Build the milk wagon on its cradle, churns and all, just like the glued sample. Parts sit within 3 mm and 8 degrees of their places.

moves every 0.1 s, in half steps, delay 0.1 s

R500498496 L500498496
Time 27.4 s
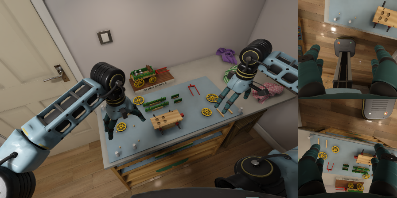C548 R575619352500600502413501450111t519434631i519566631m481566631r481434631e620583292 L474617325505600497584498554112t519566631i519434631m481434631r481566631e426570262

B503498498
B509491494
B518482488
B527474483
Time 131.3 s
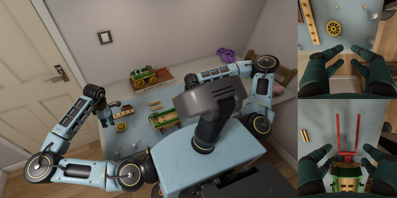C548 R543679388497600500532501405064t519460631i519541631m481540631r481460631e617607383 L433663355497600496532497405015t519515631i519484631m481484631r481516631e408619289

R529482514e524496485 L519514532
R555464530 L532530562499498504500
R578450544 L543544589500498506500
R598438555 L553554609499498508500
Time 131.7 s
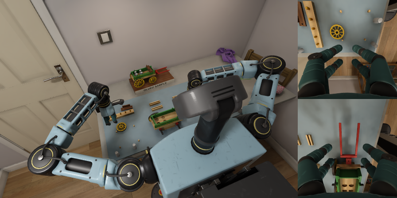C548 R549675392497600500532501405064t519460631i519541631m481540631r481460631e622607380 L436666362496600495532497405020t519518631i519482631m481482631r481518631e408618295

R606432560501500498500 L560560620499498508500
R605432557 L562562621499498508500
R596438552 L560564620501500509500
R577450541 L558568615501500509500
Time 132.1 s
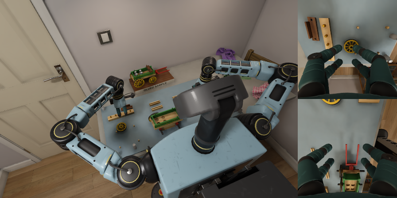C548 R568662403496600500532501405064t519460631i519541631m481540631r481460631e637612369 L447678385490599492534496406021t519518631i519481631m481481631r481519631e419618323

R555466530 L553570605502498507500
R533480516 L541566584502498505500
L529558558
L516548533
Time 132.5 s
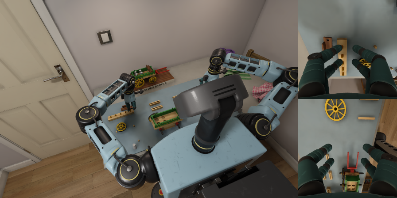C548 R576658407497600500532501405064t519460631i519541631m481540631r481460631e640613367 L455689401487599491535496406021t519518631i519481631m481481631r481519631e431623338

L506536515
L501522504
hold
hold
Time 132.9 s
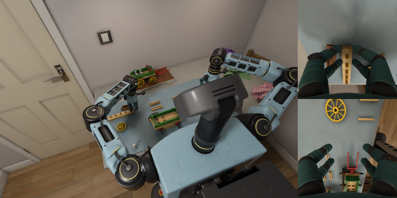C548 R576658407497600500532501405064t519460631i519541631m481540631r481460631e640613367 L456694403487599492535497406021t519518631i519481631m481481631r481519631e433625340

L499500497
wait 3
R497498497 L497500497
hold
R497498497 L497500497
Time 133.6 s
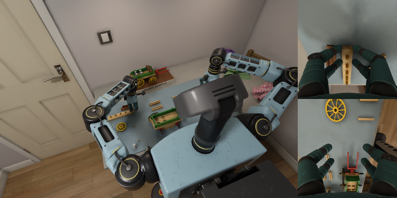C548 R576658407497600500532501405064t519460631i519541631m481540631r481460631e640613367 L455695403487599493535498406021t519518631i519481631m481481631r481519631e433625340

hold
hold
L499506497
L497514497
L497518497
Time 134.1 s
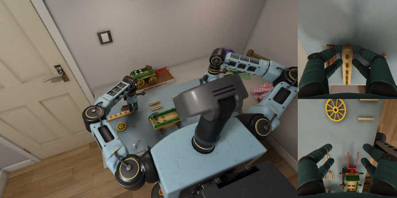C548 R576658407497600500532501405064t519460631i519541631m481540631r481460631e639613367 L455695403487599493535498406021t519518631i519481631m481481631r481519631e433625340

L498518499
hold
hold
hold
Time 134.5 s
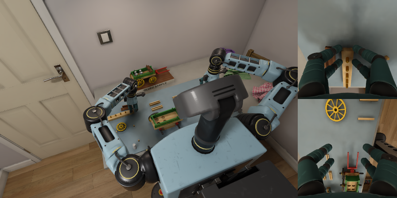C548 R576658407497600500532501405064t519460631i519541631m481540631r481460631e639613367 L455698404487599493535498406021t519518631i519481631m481481631r481519631e433627340

hold
L499502496t500496500i500505500m500504500r500495500
hold
Lt500496500i500505500m500504500
L499502497t500496500i500505500m500504500r500495500
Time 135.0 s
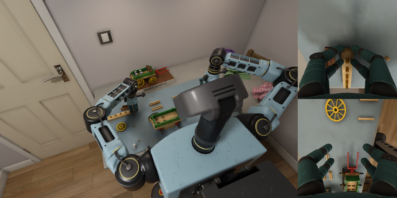C548 R576658407497600500532501405064t519460631i519541631m481540631r481460631e639613367 L455699403487599493535498406013t519514631i519486631m481485631r481514631e433627340

Lt500496500i500504500m500504500
Li500503500m500504500
Lt500497499i500506498m500505499r500495498
Lt500491496i500516493m500515494r500484493
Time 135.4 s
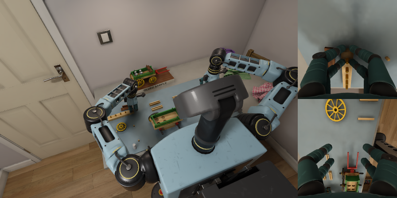C548 R576658407497600500532501405064t519460631i519541631m481540631r481460631e639613367 L455699403487599493535498406004t519510631i519490631m481488631r481511631e433627340

Lt500485492i500524486m500523487r500475486
Li500519488r500477487
Lt500490495i500515491m500520489r500480489
Lt500491496m500519490
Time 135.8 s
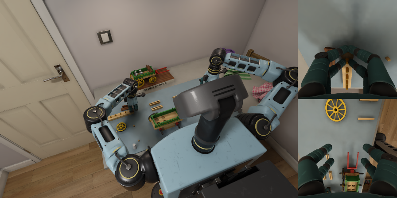C548 R576658407497600500532501405064t519460631i519541631m481540631r481460631e639613367 L455699403487599493535498406000t519507629i519496628m481490630r481509630e433627340

L501496498
L501488498
L501478498
L501468496
L501464496
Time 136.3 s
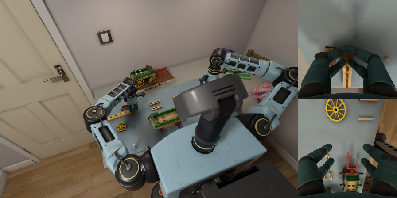C548 R576658407497600500532501405064t519460631i519541631m481540631r481460631e639613367 L455697403487599493535498406000t519507629i519496628m481490630r481509630e433626340

L499474496
L499486496
Li500514492
Lr500481490
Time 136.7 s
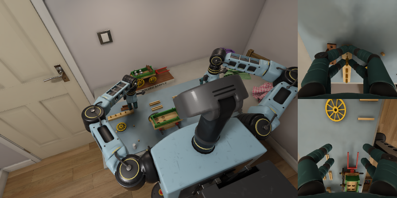C548 R576658407497600500532501405064t519460631i519541631m481540631r481460631e639613367 L455693403487599493535498406000t519507629i519496628m481490630r481509630e432625339

hold
L503498499
L518496498499498502500
L537494496499490502500
L561488496500468500500
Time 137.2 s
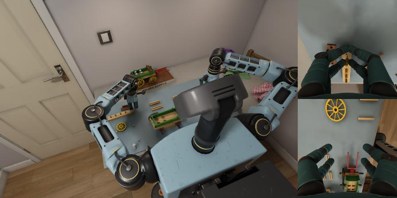C548 R576658407497600500532501405064t519460631i519541631m481540631r481460631e639613367 L458692403486599492536498407000t519507629i519496628m481490630r481509630e434624340

L577484497502446501500e538490526
L590480497502426501500e548486531
L595478495500416500500
L597478493500412500500
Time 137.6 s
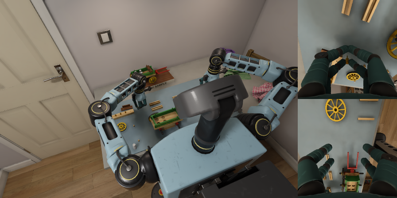C548 R576658407497600500532501405064t519460631i519541631m481540631r481460631e639613367 L472690403489599489564499423000t519507629i519496628m481490630r481509630e439623344

L597480493500410500500
L597480493499410502500
L597482493500410500500
L600484492500410500500
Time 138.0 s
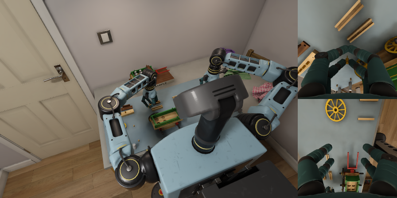C548 R576658407497600500532501405064t519460631i519541631m481540631r481460631e639613367 L494686403497599484596499474000t519507629i519496628m481490630r481509630e451621350

L601486490500412500500
L599490490500418500500
L593496488500430500500
L574506487500452500500
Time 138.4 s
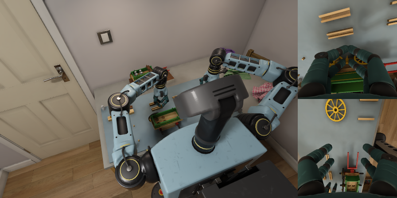C548 R576658407497600500532501405064t519460631i519541631m481540631r481460631e639613367 L513684403504599484597500523000t519507629i519496628m481490630r481509630e460621353

L553514487500474500500
L529520489
L514520490
L505514491
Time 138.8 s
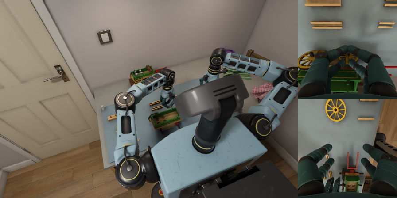C548 R576658407497600500532501405064t519460631i519541631m481540631r481460631e639613367 L521687402506599484594500534000t519507629i519496628m481490630r481509630e464622354

hold
hold
hold
L499500496501500498500
L500502494
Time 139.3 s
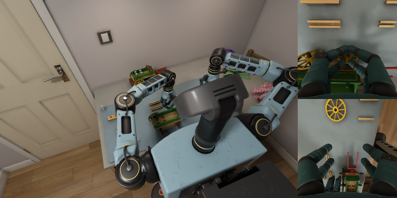C548 R576658407497600500532501405064t519460631i519541631m481540631r481460631e639613367 L521688402506599484594500534000t519507629i519496628m481490630r481509630e464623354

L500504494
L501504496
L501504498
L501506498
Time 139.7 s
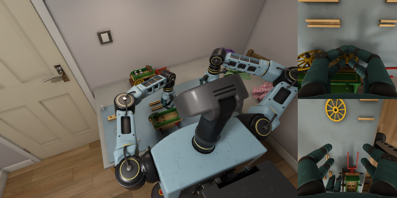C548 R576658407497600500532501405064t519460631i519541631m481540631r481460631e639613367 L522689401507599484594499534000t519507629i519496628m481490630r481509630e464624354

hold
hold
hold
hold
L499506496502500501500
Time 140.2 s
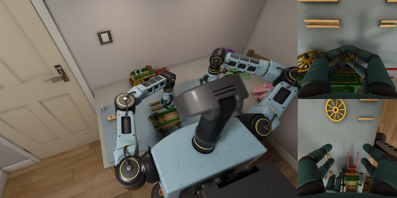C548 R576658407497600500532501405064t519460631i519541631m481540631r481460631e639613367 L522690401507599484594499534000t519507629i519496628m481490630r481509630e464624354

L499512496
L499516496
L499516497
hold
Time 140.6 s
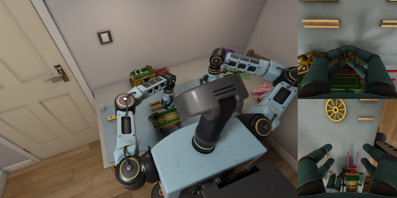C548 R576658407497600500532501405064t519460631i519541631m481540631r481460631e639613367 L522693401506599485594499534000t519507629i519496628m481490630r481509630e464625354

hold
hold
hold
Lt500493496i500512493m500516491r500483491
Lt500499499i500503498m500508496r500492496
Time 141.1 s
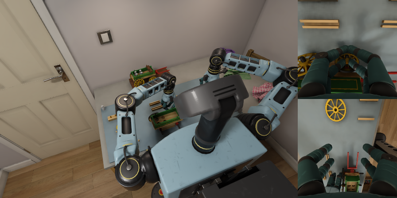C548 R576658407497600500532501405064t519460631i519541631m481540631r481460631e639613367 L522693401506599485594499534000t519507629i519496628m481490630r481509630e464625354

Lt500506502i500492502m500498500r500503500
Lt500509502i500488503m500494501r500507501
Lt500507502m500494501r500507501
hold
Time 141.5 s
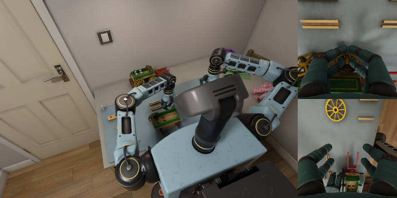C548 R576658407497600500532501405064t519460631i519541631m481540631r481460631e639613367 L522693401506599485594499534006t519512630i519490630m481487630r481512630e464625354

L499498496m500498500r500502500
L499496496
L499488497
L497476497
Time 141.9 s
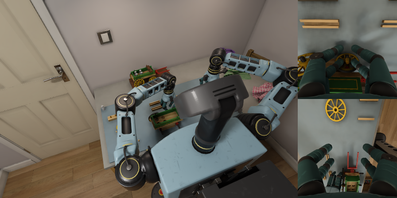C548 R576658407497600500532501405064t519460631i519541631m481540631r481460631e639613367 L522693401506599485594499534015t519516631i519484631m481483631r481516631e464625354

L498466499
L498458499
L500464500
L499478497
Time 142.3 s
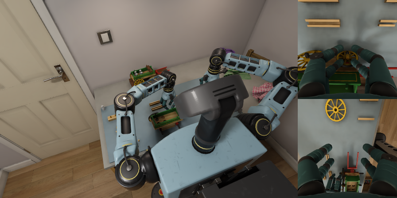C548 R576658407497600500532501405064t519460631i519541631m481540631r481460631e639613367 L522687401506599485594499534015t519516631i519484631m481483631r481516631e463622354

hold
hold
L499498497
hold
L490498499t500503500i500497500m500498500r500502500
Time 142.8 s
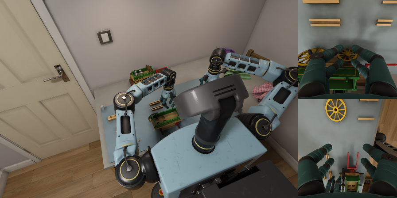C548 R576658407497600500532501405064t519460631i519541631m481540631r481460631e639613367 L522685401506599485594499534015t519516631i519484631m481483631r481516631e463622354

L473500499
L444502502502506501500
L412504504503514499500
L384504506501522498500
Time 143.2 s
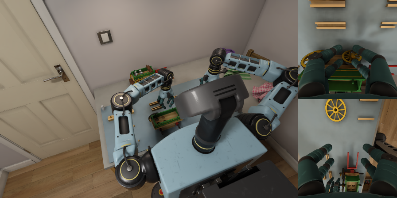C548 R576658407497600500532501405064t519460631i519541631m481540631r481460631e639613367 L514686402506599486595499531021t519519631i519481631m481482631r481518631e457622352

L361504509500530500500
L353502511500534500500
L349502509500536500500
L348502507500536500500e438498466
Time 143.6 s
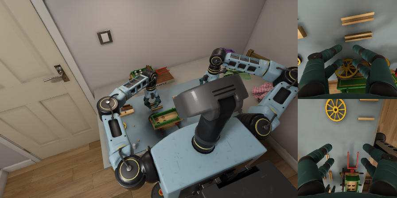C548 R576658407497600500532501405064t519460631i519541631m481540631r481460631e639613367 L489687403504599485599498512021t519519631i519481631m481482631r481518631e444622347

L348502507500538500500
L350504506502536501500
L357508504502534501500
L377516502500526500500
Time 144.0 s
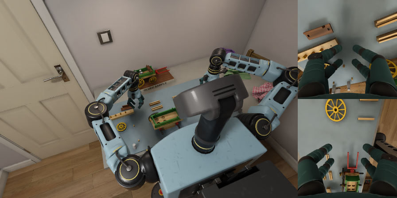C548 R576658407497600500532501405064t519460631i519541631m481540631r481460631e640613367 L462687404501599485600497490021t519519631i519481631m481482631r481518631e434622341

L404522501499516502500
L437528499499508502500
L468530500
L487526500
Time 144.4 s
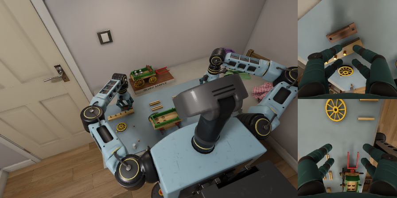C548 R576658407497600500532501405064t519460631i519541631m481540631r481460631e639613367 L449692404500599484599497483021t519519631i519481631m481482631r481518631e432625339

hold
L499506497502500501500
hold
hold
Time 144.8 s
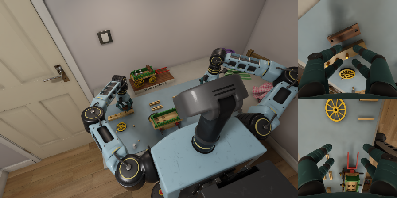C548 R576658407497600500532501405064t519460631i519541631m481540631r481460631e639613367 L448694404500599485599498483021t519519631i519481631m481482631r481518631e432626339

hold
L500508500
L501516503
L501522503
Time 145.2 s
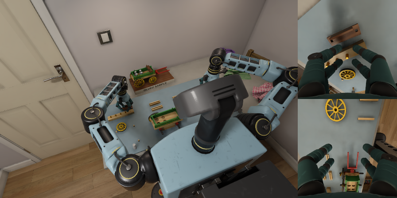C548 R576658407497600500532501405064t519460631i519541631m481540631r481460631e639613367 L448695405500599485598498483021t519519631i519481631m481482631r481518631e432627339

L500522500
hold
hold
hold
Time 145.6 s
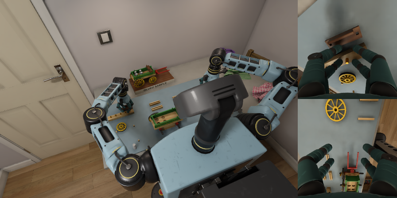C548 R576658407497600500532501405064t519460631i519541631m481540631r481460631e639613367 L448698405500599485599498483021t519519631i519481631m481482631r481518631e432628340

hold
L499500497t500495500i500506500m500504500r500496500
hold
Lt500495500i500506500m500504500r500496500
L499500496t500495500i500505500m500504500r500496500
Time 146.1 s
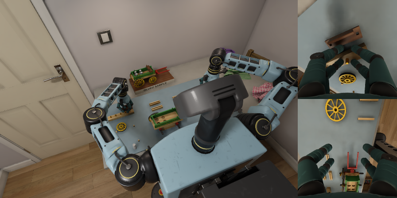C548 R576658407497600500532501405064t519460631i519541631m481540631r481460631e639613367 L448699405500599485599498483011t519514631i519486631m481485631r481515631e432628340

Lm500504500r500496500
Lm500504500r500496500
Lt500494497i500509496m500508497r500492497
Lt500489495i500517492m500515493r500484493
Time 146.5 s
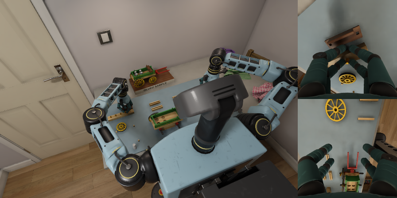C548 R576658407497600500532501405064t519460631i519541631m481540631r481460631e639613367 L448699405500599485599498483001t519509630i519491631m481489631r481511631e432628339

Lt500501500i500499500m500501500r500499500
Lt500503502m500501501
Li500496502r500499501
hold
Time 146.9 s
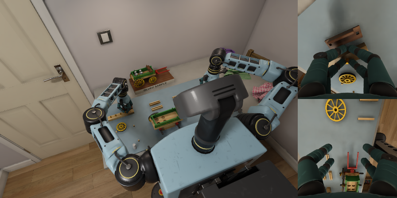C548 R576658407497600500532501405064t519460631i519541631m481540631r481460631e639613367 L448699405500599485599498483003t519510631i519491631m481489632r481511632e432628339

L499498497
L498490499m500503500
L498480499
L500468500m500503499r500497499
L501464498m500503499
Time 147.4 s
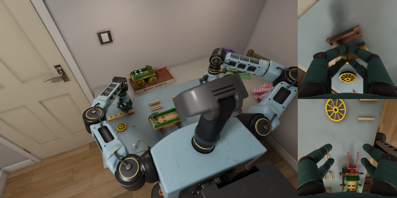C548 R576658407497600500532501405064t519460631i519541631m481540631r481460631e639613367 L448697405500599485599498483003t519510631i519490631m481489632r481512632e432628339

L499474496
L499486497m500503498r500496498
hold
Lr500496498
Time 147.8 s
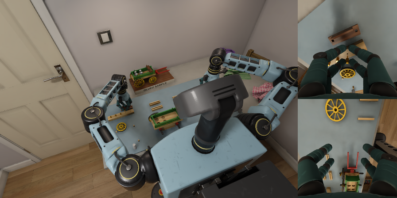C548 R576658407497600500532501405064t519460631i519541631m481540631r481460631e639613367 L448693405500599485599498483003t519510631i519490631m481489632r481511632e432626339

Lm500504498r500496498
L504498495
L520492490500498500500r500496498
L543484485500494500500
L580474477500480500500m500505499
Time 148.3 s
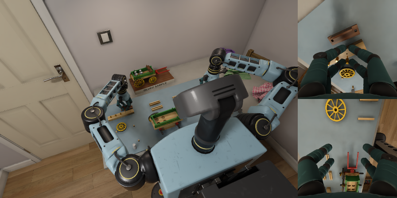C548 R576658407497600500532501405064t519460631i519541631m481540631r481460631e639613367 L450692405500599485599498484003t519510631i519490631m481489631r481511631e432625339

L612466469498464499500r500495499
L634458460497450501500e518472510
L644456456496444501500m500505498r500495498e526470515
L643464454496444499500
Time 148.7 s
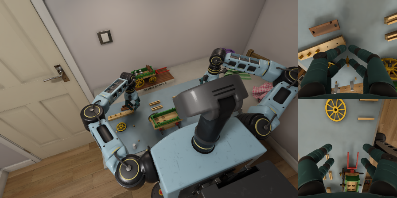C548 R576658407497600500532501405064t519460631i519541631m481540631r481460631e639613367 L470686400502599485600499505003t519510631i519490631m481489632r481511632e434620340

L633474457496450499500
L606490462497464497500r500494498
L576506469499478497500m500505498
L541518478499490497500
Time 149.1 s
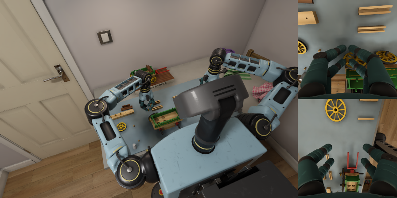C548 R576658407497600500532501405064t519460631i519541631m481540631r481460631e639613367 L492682395506599485595499532003t519510631i519490631m481489631r481511631e439618343

L520522486
L505516491
hold
Lm500506498
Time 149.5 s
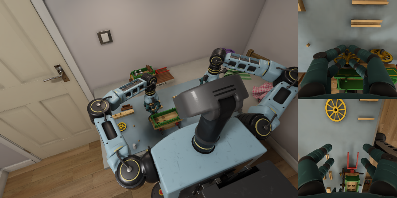C548 R576658407497600500532501405064t519460631i519541631m481540631r481460631e639613367 L496685393507599485594498534003t519510631i519490631m481489631r481511631e439620344

Lr500494498
Lm500506497
Lr500493498
L497502497501500503500r500493497
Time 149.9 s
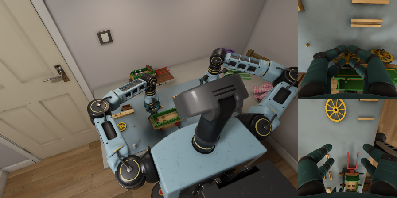C548 R576658407497600500532501405064t519460631i519541631m481540631r481460631e639613367 L496686393508599485594498534003t519510631i519490631m481490631r481511631e439620344

hold
L497502497501500503500
L497502497501500503500
L497504497m500507498
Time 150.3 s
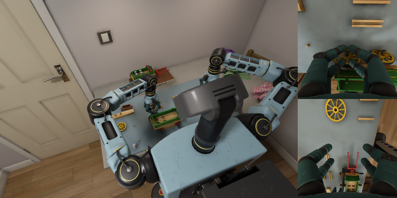C548 R576658407497600500532501405064t519460631i519541631m481540631r481460631e639613367 L496686393506599485594499534003t519510631i519490631m481489631r481510631e439620344

L499506497
hold
hold
Lm500508497
